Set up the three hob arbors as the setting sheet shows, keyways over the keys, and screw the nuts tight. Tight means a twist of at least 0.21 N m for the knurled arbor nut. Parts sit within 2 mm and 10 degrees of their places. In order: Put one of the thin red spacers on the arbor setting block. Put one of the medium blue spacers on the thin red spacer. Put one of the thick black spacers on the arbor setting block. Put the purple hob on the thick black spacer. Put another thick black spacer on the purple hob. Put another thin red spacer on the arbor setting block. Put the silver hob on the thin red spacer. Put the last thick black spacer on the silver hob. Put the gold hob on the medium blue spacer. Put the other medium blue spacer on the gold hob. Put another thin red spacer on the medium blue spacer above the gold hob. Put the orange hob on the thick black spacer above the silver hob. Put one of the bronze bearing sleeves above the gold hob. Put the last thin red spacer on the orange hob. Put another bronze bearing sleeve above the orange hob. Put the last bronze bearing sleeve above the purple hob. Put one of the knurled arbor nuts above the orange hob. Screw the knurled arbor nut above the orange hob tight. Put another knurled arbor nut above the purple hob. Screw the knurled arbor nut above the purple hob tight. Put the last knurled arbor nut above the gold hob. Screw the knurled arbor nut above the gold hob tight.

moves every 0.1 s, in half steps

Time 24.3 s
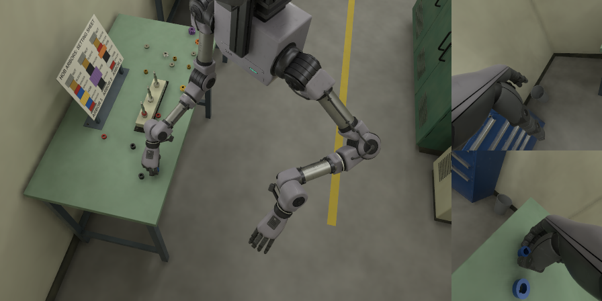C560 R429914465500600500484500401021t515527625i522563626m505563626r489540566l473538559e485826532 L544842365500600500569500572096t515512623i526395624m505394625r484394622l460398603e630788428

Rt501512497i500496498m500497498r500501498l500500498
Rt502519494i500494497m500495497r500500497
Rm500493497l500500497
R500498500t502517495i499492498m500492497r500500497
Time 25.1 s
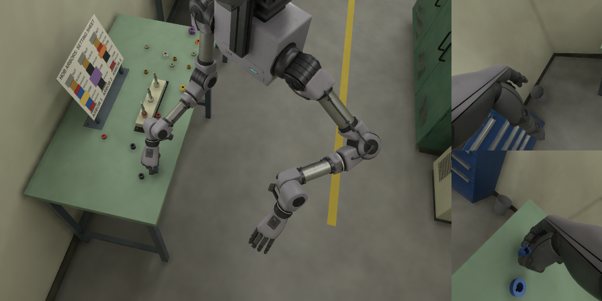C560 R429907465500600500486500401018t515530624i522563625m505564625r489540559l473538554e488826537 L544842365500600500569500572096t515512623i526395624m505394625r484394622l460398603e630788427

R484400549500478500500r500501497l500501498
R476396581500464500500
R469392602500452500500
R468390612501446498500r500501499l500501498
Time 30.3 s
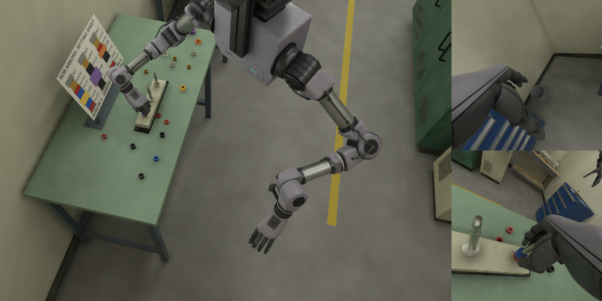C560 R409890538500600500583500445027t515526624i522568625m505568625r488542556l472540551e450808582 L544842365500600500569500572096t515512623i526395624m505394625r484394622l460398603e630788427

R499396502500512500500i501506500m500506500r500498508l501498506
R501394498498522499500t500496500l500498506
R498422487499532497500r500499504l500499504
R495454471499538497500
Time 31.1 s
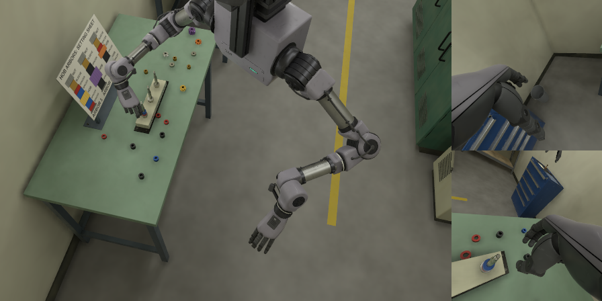C560 R403879521501600500551500414039t515519624i523574625m505574625r489540566l473537559e450806584 L544842365500600500569500572096t515512623i526395624m505394625r484394622l460398603e630788428

R467612380499542502500
R472604390499536502500
R480576418501526503500
R488542454501516503500
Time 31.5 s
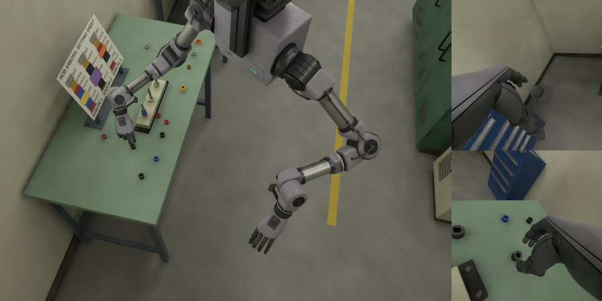C560 R398899499501600500527499404039t515519624i523574625m505574625r489540566l473537560e452818555 L544841364500600500569500572096t515512623i526395624m505394625r484394622l460398603e630788428

R495518484
hold
R501502498
hold
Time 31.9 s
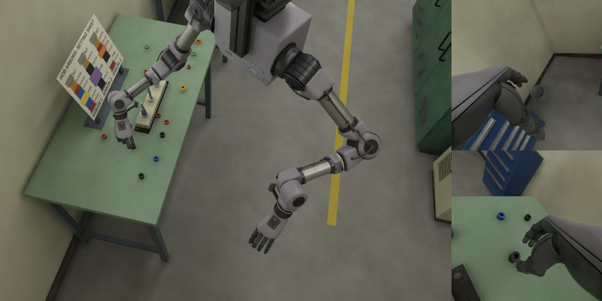C560 R397902497500600500524500403039t515519624i523574625m505574625r489540566l473537560e452818552 L544842365500600500569500572096t515512623i526395624m505394625r484394622l460398603e630788428

hold
hold
R500508500500504500500
R500520500500510500500t500502500
R502540501500518500500t500505500i500496500m500496500
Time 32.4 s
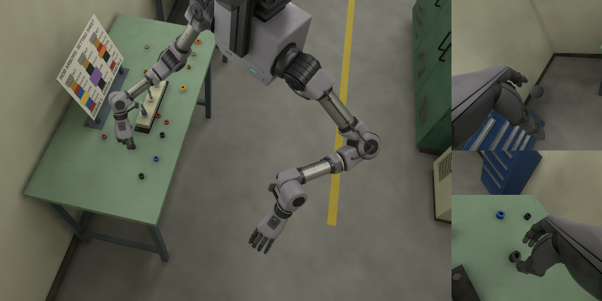C560 R397903496500600500521500402039t515520624i523574625m505574625r489540566l473537560e452818551 L544842365500600500569500572096t515512623i526395624m505394625r484394622l460398603e630788427

R502554501500522500500
R503548499500520500500t500504500
R501528498499514502500t500504500i500496500m500496500
R500512500
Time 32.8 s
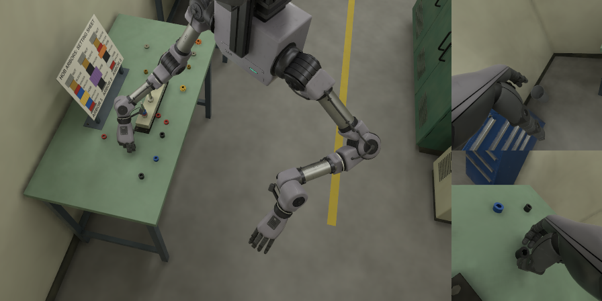C560 R397912496500600500508500400030t515525624i523569625m505570625r489540566l473537560e453819547 L544842365500600500569500572096t515512623i526395624m505394625r484394622l460398603e630788428

R501506503t500504500i500496500m500496500
Rt500504500i500496500m500496500
Rt500504500m500496500
Rt500504500i500496500m500496500
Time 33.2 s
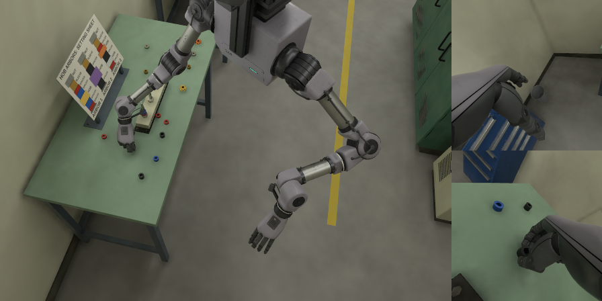C560 R397913496500600500507500400022t515528625i522565625m505565625r489540566l473537560e453819547 L544842365500600500569500572096t515512623i526395624m505394625r484394622l460398603e630788427

R500502500t500501500i500501500m500501500
Rt500507498i500498499m500498499r500500499l500500499
Rt501513496i500495498m500495498r500500497l500500497
Rt502517495i499492498m500492498
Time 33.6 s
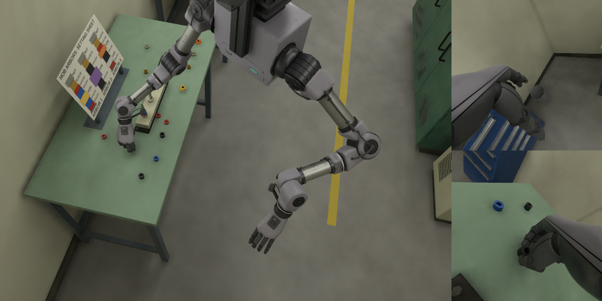C560 R397913496500600500507500400019t515531624i522565625m505565625r489540564l473538558e453819547 L544842365500600500569500572096t515512623i526395624m505394625r484394622l460398603e630788427

Rt502515495i499492498m500492497r500500497
Ri499491498r500500497l500500498
R501500498l500500498
Rr500500497l500500498
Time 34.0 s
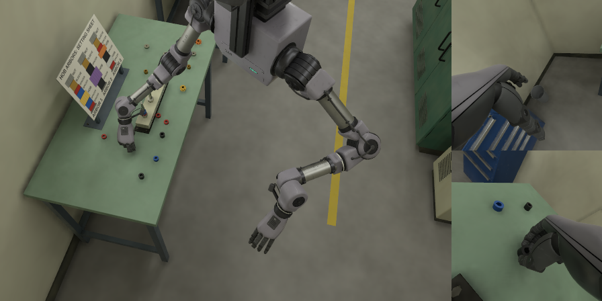C560 R397913496500600500507500400018t515531624i522564625m505564625r489540561l473537555e453819547 L544842365500600500569500572096t515512623i526395624m505394625r484394622l460398603e630788427

Rr500501497l500500498
hold
Rt502515496r500501497l500501498
R500494500
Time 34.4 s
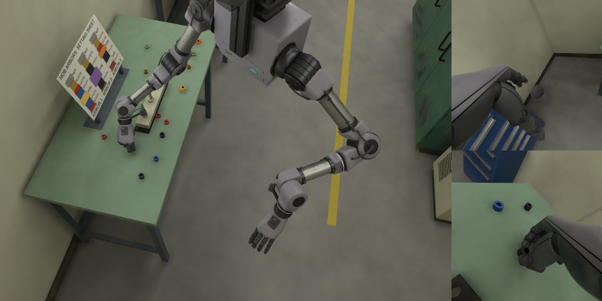C560 R397913496500600500507500400018t515531624i522564625m505564625r488541557l473538553e453819547 L544842365500600500569500572096t515512623i526395624m505394625r484394622l460398603e630788427

R500484500
R500460506500498500500r500501499l500501499
R503428516500492500500
R510402541500474500500
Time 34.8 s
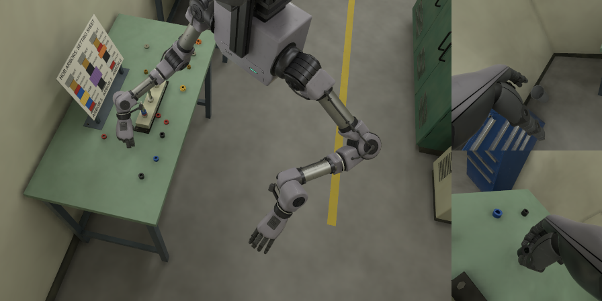C560 R398902498500600500512500401018t515531624i522564625m505564625r488542556l472539552e456819554 L544842365500600500569500572096t515512623i526395624m505394625r484394622l460398603e630788427

R518392575500450500500l500501499
R526384603501430498500
R528386614501422498500
R531394619501418498500
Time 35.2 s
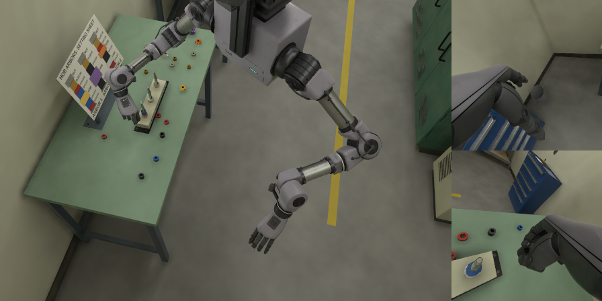C560 R403879519498600500557501418018t515531624i522564625m505564625r488542556l472540551e451810579 L544842365500600500569500572096t515512623i526395624m505394625r484394622l460398603e630788427

R530410621501416496500
R532432622501416496500
R531464619499418496500
R529488619501418496500
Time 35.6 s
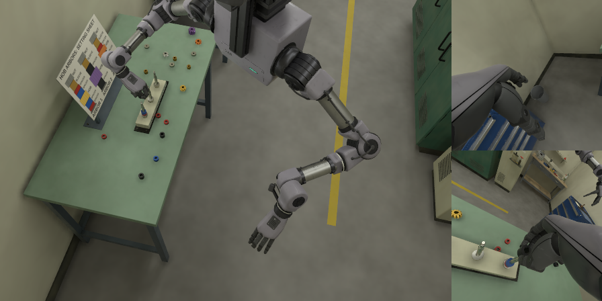C560 R410867544499600500593501464018t515531624i522564625m505564625r488542556l472540551e443791597 L544842365500600500569500572096t515512623i526395624m505394625r484394622l460398603e630788427

R528496614501420496500
R524498594501436498500
R515500564501458498500
R507500532501478498500
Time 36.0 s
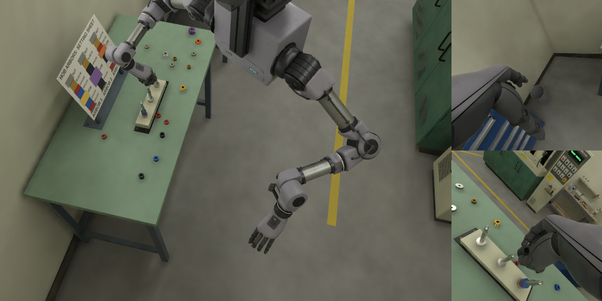C560 R414867561500600499600500503018t515531624i522564625m505564625r488542556l472540551e442782604 L544842365500600500569500572096t515512623i526395624m505394625r484394622l460398603e630788427

hold
hold
hold
hold
hold
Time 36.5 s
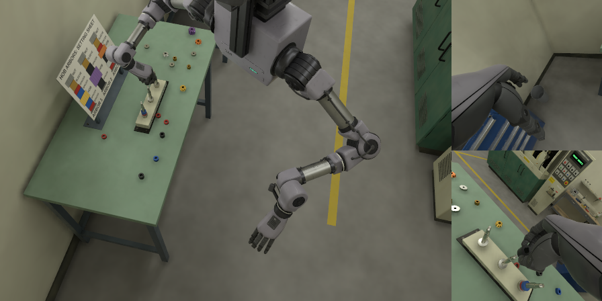C560 R414867561500600500600500505018t515531624i522564625m505564625r488542556l472540551e442782604 L544842365500600500569500572096t515512623i526395624m505394625r484394622l460398603e630788427

R499504502502506501500
R499508504502512501500
R499510504500516500500
R497510501500516500500
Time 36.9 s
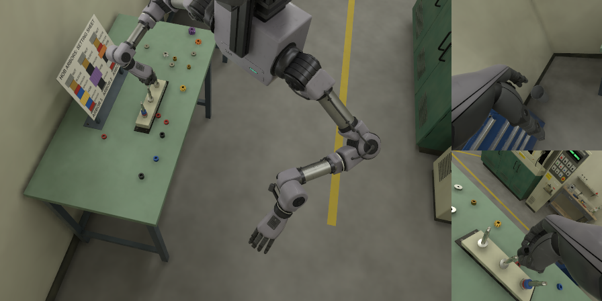C560 R414868562500600500600500498018t515531624i522564625m505564625r488542556l472540551e443782604 L544842365500600500569500572096t515512623i526395624m505394625r484394622l460398603e630788427

R497510501500512500500
R500512500498508499500
R500514500
R500518500
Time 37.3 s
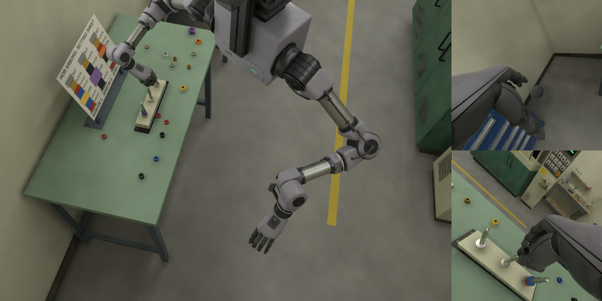C560 R414871562500600500600500491018t515531624i522564625m505564625r488542556l472540551e444784604 L544842365500600500569500572096t515512623i526395624m505394625r484394622l460398603e630788427

R500520500
R500522500
R500526500
R501530498
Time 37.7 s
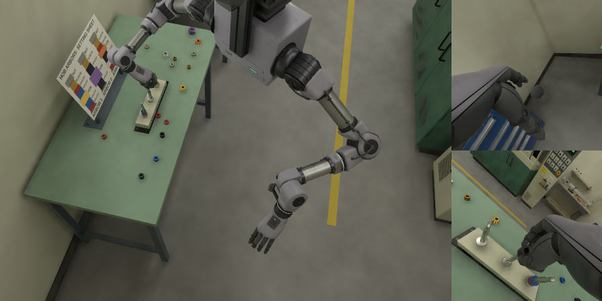C560 R414876562501600500600499491018t515531624i522564625m505564625r488542556l472540551e447790601 L544842365500600500569500572096t515512623i526395624m505394625r484394622l460398603e630788428

R500534500
R500534500
R500532500
R500532500
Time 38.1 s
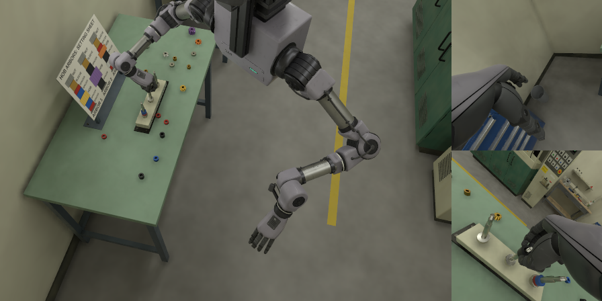C560 R414883562501600499600499491018t515531624i522564625m505564624r488542556l472540551e450798596 L544842365500600500569500572096t515512623i526395624m505394625r484394622l460398603e630788428

R500532500
R499534502501500503500
R499542502
R499550502
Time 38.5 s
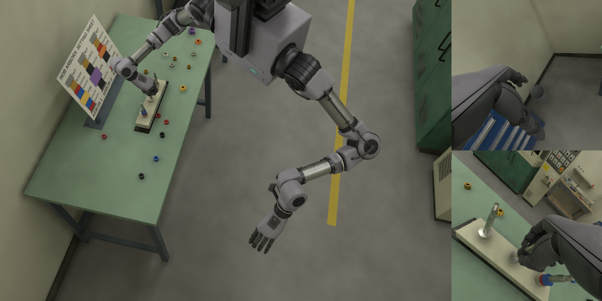C560 R414890562500600500600500491018t514531624i522564625m505564625r488542556l472540551e452804590 L544842365500600500569500572096t515512623i526395624m505394625r484394622l460398603e630788428

R500542500
R500526500
R499514502
R499510502
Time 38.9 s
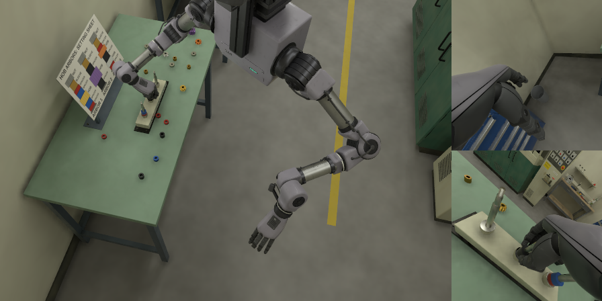C560 R414897562500600500600500491018t514531624i522564625m505564625r488542556l472540551e453808584 L544842365500600500569500572096t515512623i526395624m505394625r484394622l460398603e630788428

R499506502
Rt504515495
hold
hold
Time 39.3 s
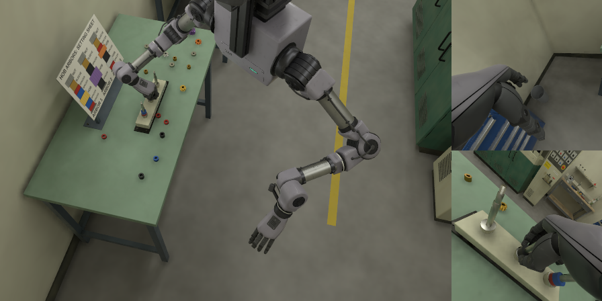C560 R414898562500600500600500491018t515531624i522564625m505564625r488542556l472540551e453809584 L544842365500600500569500572096t515512623i526395624m505394625r484394622l460398603e630788428

Rt501507498i500496499m500496499
Rt499500500i500499500m500499500
Rt499499500i500501500m500501500
R499498502
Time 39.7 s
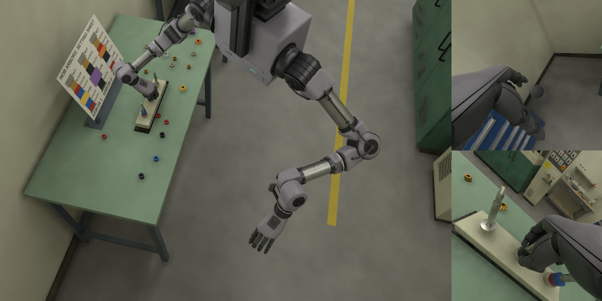C560 R414898562500600500600500491020t514529624i522565625m505565625r488542556l472540551e453809584 L544842365500600500569500572096t515512623i526395624m505394625r484394622l460398603e630788427

R500488500t501500500i500501500m500501500
R500474500t501499500i500501500m500501500
R497444501t500495500i500505500m500505500
R497414501t500490500i501508500m500509500r500498505l500499504
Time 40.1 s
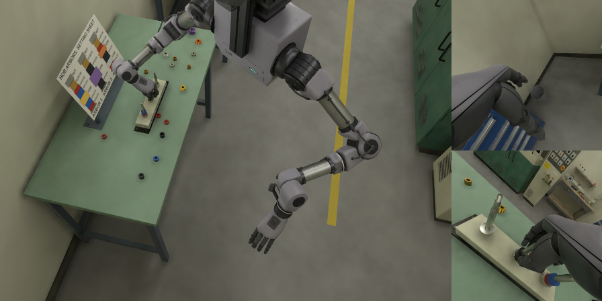C560 R414892562499600500600501491024t515528624i522567625m505567625r488542556l472540551e453805589 L544842365500600500569500572096t515512623i526395624m505394625r484394622l460398603e630788427

R497394501t500492500m500507500r500497506
R501390498t500499500i500501500m500499500r500498508l500499504
R501408492499506497500t500499500i500501500m500500501l500499504
R500432481499516497500t500496500i500504500m500504500r500500504l500499504
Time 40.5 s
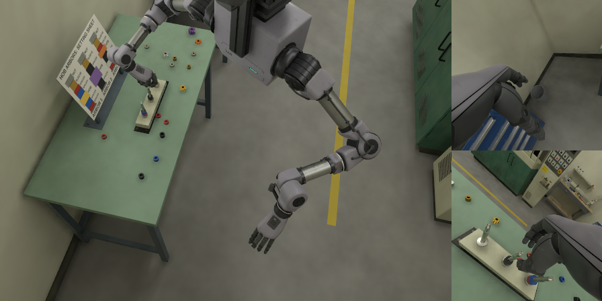C560 R414871562499600501600501490035t515522624i523572625m505572625r489540564l473539556e444784604 L544842365500600500569500572096t515512623i526395624m505394625r484394622l460398603e630788427

R495464450499542497500t500491500i501508500m500509500
R488486420499566497500t500491500i501508500m500508500
R486498401498584499500m500505500l500500501
R483500396498594499500
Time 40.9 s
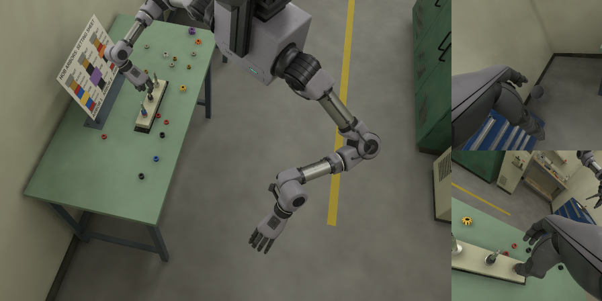C560 R412866547500600501587501451053t515513624i524581625m505581625r489540566l473538559e440780604 L544842365500600500569500572096t515512623i526395624m505394625r484394622l460398603e630788427

R484500400497598501500
R484500407497598501500
R486502420497596501500
R489502431497596501500
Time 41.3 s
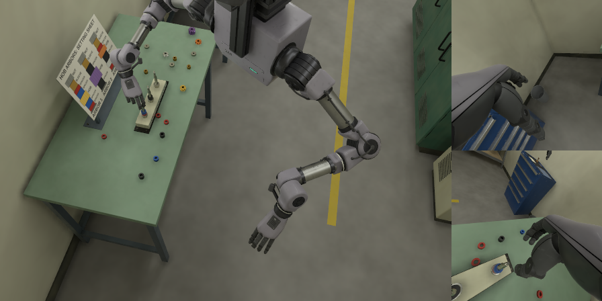C560 R408866529501600502536501407054t514512624i524581625m505581625r489540566l473538559e444783605 L544842365500600500569500572096t515512623i526395624m505394625r484394622l460398603e630788428

R491500444497598503500
R491498457497600503500
R493500475497600503500
R495500490499598504500
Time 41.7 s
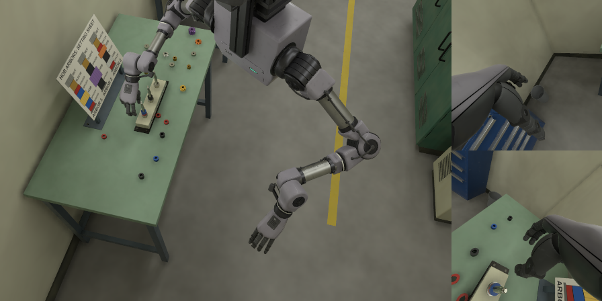C560 R406866520501600501467501406054t514512624i524581625m505581625r489540566l473538559e460795604 L544842365500600500569500572096t515512623i526395624m505394625r484394622l460398603e630788427

R497500510499598502500
R496500524499598502500
R499500544501598503500
R502502559501598503500
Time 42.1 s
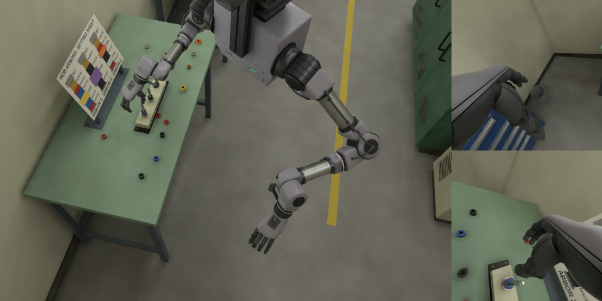C560 R406866524502600500414501449054t514512624i524581625m505581625r489540566l473538559e479806599 L544842365500600500569500572096t515512623i526395624m505394625r484394622l460398603e630788428

R505502577501600503500
R506502592503598503500
R507500607504598501500
R509500616502596501500
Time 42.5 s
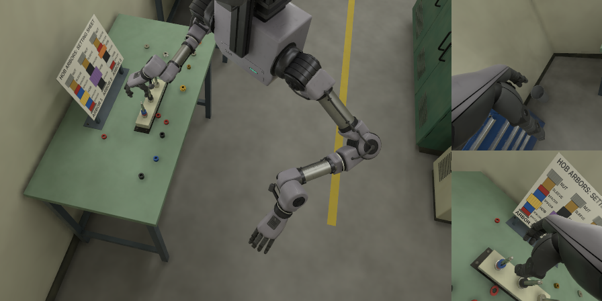C560 R407866542501600499401501517054t514512624i524581625m505581625r489540566l473538559e485806600 L544842365500600500569500572096t515512623i526395624m505394625r484394622l460398603e630788427

R507500628502598501500
R508500637502598501500
R509500642504596499500
R509500629504584499500
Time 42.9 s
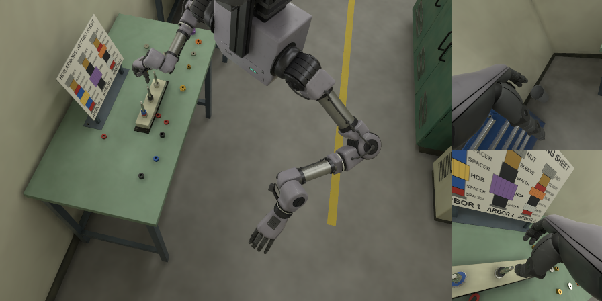C560 R409866569500600498435501576054t514512624i524581625m505581625r489540566l473538559e474792612 L544842365500600500569500572096t515512623i526395624m505394625r484394622l460398603e630788427

R505498594504562499500
R504498560503538499500
R503500524501516498500
R501500509
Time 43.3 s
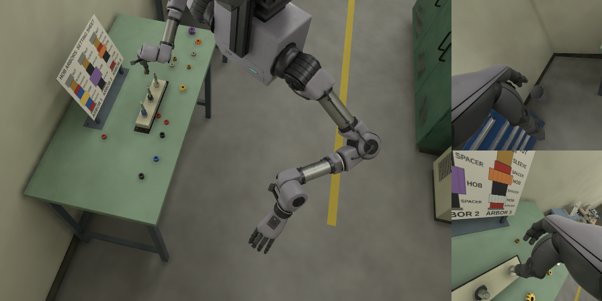C560 R410866583500600499461501592054t514512624i524581625m505581625r489540566l473538559e461776618 L544842365500600500569500572096t515512623i526395624m505394625r484394622l460398603e630788427

hold
hold
hold
hold
B497495493
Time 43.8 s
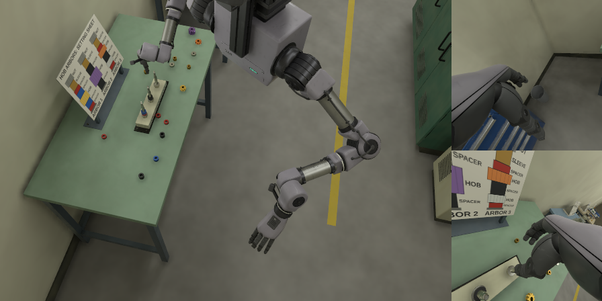C560 R411866583500600500461500592054t514512624i524581625m505581625r489540566l473538559e460776618 L544842365500600500569500572096t515512623i526395624m505394625r484394622l460398603e630788427

B491487480
B484476464
B478467450
B472460439
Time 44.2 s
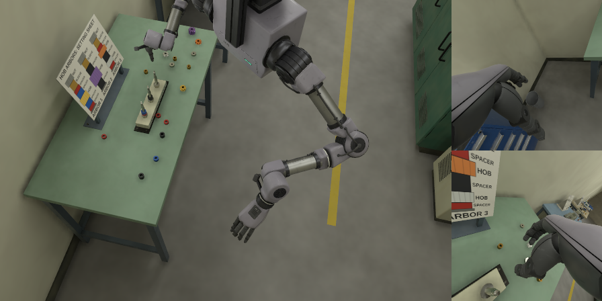C560 R417866609500600500472500596054t514512624i524581625m505581625r489540566l473538559e468776634 L525841377500600500577500564096t515512623i526395624m505394625r484394622l460398603e619788429

B468455431
B465452425
B464451424
B465452425
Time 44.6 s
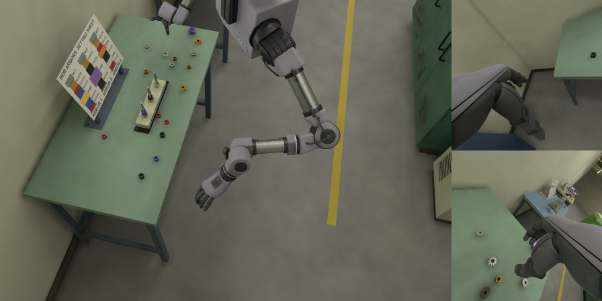C560 R437866657500600500493500600054t514512624i524581625m505581625r489540566l473538559e491776670 L492842408500600500589500546096t515512623i526395624m505394625r484394622l460398603e596788438

B468455430
B472460438
B477467449
B483475462
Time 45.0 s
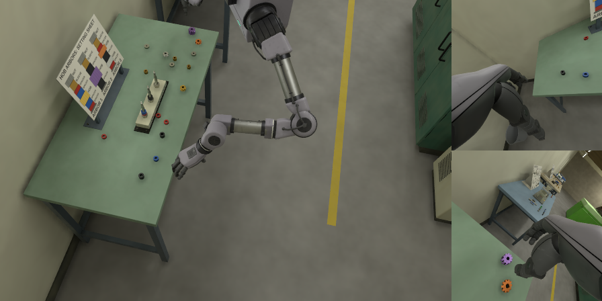C560 R460866692500600500510500599054t514512624i524581625m505581625r489540566l473538559e518776696 L472842436500600500595500530096t515512623i526395624m505394625r484394622l460398603e578788449

B490484476
hold
hold
hold
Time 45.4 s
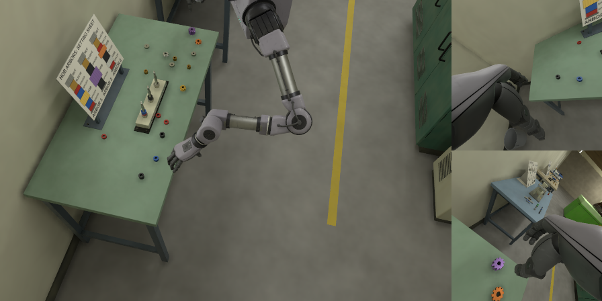C560 R464866696500600499513501599054t514512624i524581625m505581625r489540566l473538559e524776701 L469841440500600500596500528096t515512623i526395624m505394625r484394622l460398603e574788452

hold
hold
hold
R499508502
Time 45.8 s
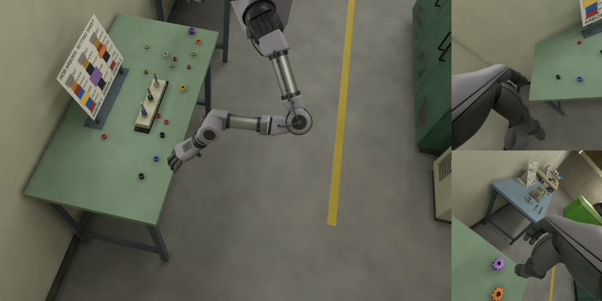C560 R463866696500600500513500599054t514512624i524581625m505581625r489540566l473538559e524776701 L469842441500600500596500528096t515512623i526395624m505394625r484394622l460398603e574788452

R499520502500502500500
R497548501500506500500
R495576503502510501500
R496594501502510501500
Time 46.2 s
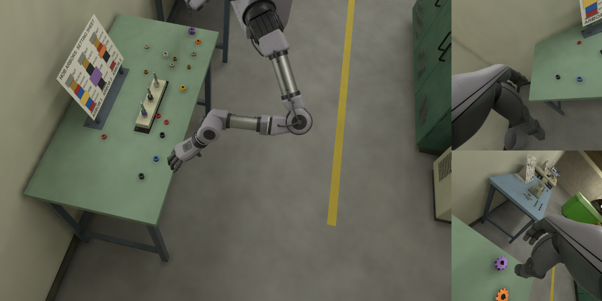C560 R463878697500600500518500598054t514512624i524581625m505581625r489540566l473538559e531792690 L469842441500600500596500528096t515512623i526395624m505394625r484394622l460398603e574788452

R495602503500510500500
R496600505500510500500
R495586503501510503500
R497562501
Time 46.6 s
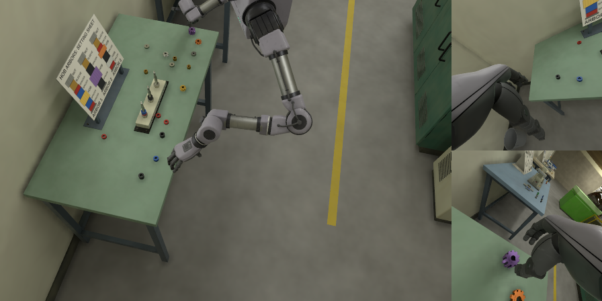C560 R462897698500600499525501597054t514512624i524581625m505581625r489540566l473538559e529809673 L469842441500600500596500528096t515512623i526395624m505394625r484394622l460398603e574788452

R497536501502504501500
hold
R499504502
R502500501
